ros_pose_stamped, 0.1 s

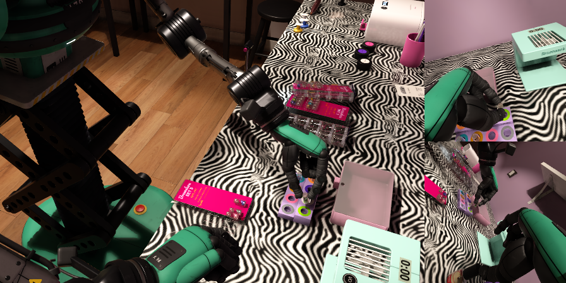R 558 -319 115, 48 32 -82, 24 85 47, 40, tips 15 9 125, 15 84 126, 6 43 74, -10 40 66, -22 40 60. L 637 -84 71, 21 -40 -89, -98 -16 -15, 0, tips 15 -35 124, 16 -57 125, 6 -43 68, -10 -41 61, -22 -39 55. Camera 658 -595 614, -28 70 -66, 93 37 0
right_pose: {position: {x: 0.5580, y: -0.3194, z: 0.1146}, orientation: {x: 0.177, y: 0.937, z: 0.209, w: 0.217}}
right_gripper: {position: 0.0395}
right_thumb: {thumb_x: 0.0151, thumb_y: 0.0092, thumb_z: 0.1245}
right_index: {index_x: 0.0151, index_y: 0.0840, index_z: 0.1256}
right_middle: {middle_x: 0.0063, middle_y: 0.0434, middle_z: 0.0742}
right_ring: {ring_x: -0.0103, ring_y: 0.0401, ring_z: 0.0663}
right_little: {little_x: -0.0216, little_y: 0.0396, little_z: 0.0597}
left_pose: {position: {x: 0.6372, y: -0.0843, z: 0.0709}, orientation: {x: 0.731, y: -0.643, z: 0.214, w: 0.083}}
left_gripper: {position: 0.0000}
left_thumb: {thumb_x: 0.0151, thumb_y: -0.0354, thumb_z: 0.1244}
left_index: {index_x: 0.0161, index_y: -0.0571, index_z: 0.1253}
left_middle: {middle_x: 0.0064, middle_y: -0.0435, middle_z: 0.0683}
left_ring: {ring_x: -0.0102, ring_y: -0.0408, ring_z: 0.0611}
left_little: {little_x: -0.0216, little_y: -0.0395, little_z: 0.0554}

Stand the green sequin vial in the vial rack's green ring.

right_pose: {position: {x: 0.5579, y: -0.3195, z: 0.1146}, orientation: {x: 0.176, y: 0.937, z: 0.209, w: 0.217}}
right_gripper: {position: 0.0393}
right_thumb: {thumb_x: 0.0152, thumb_y: 0.0084, thumb_z: 0.1241}
right_index: {index_x: 0.0150, index_y: 0.0845, index_z: 0.1256}
right_middle: {middle_x: 0.0063, middle_y: 0.0434, middle_z: 0.0743}
right_ring: {ring_x: -0.0098, ring_y: 0.0401, ring_z: 0.0662}
right_little: {little_x: -0.0214, little_y: 0.0393, little_z: 0.0591}
left_pose: {position: {x: 0.6406, y: -0.0839, z: 0.0686}, orientation: {x: 0.765, y: -0.591, z: 0.222, w: 0.128}}
left_thumb: {thumb_x: 0.0157, thumb_y: -0.0391, thumb_z: 0.1228}
left_index: {index_x: 0.0167, index_y: -0.0533, index_z: 0.1241}
left_middle: {middle_x: 0.0063, middle_y: -0.0434, middle_z: 0.0681}
left_ring: {ring_x: -0.0104, ring_y: -0.0409, ring_z: 0.0608}
left_little: {little_x: -0.0209, little_y: -0.0391, little_z: 0.0558}
